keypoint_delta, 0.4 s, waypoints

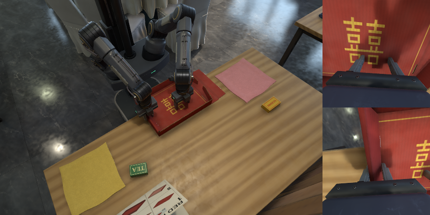R -142 908 543, 0 100 0, 84 0 54, 31. L 44 912 618, 0 100 0, 84 0 54, 70. Base. Camera 1706, -7 83 55, 100 8 0

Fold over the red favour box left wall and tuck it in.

R499498500509500504490501492 L501512501503499502496499497
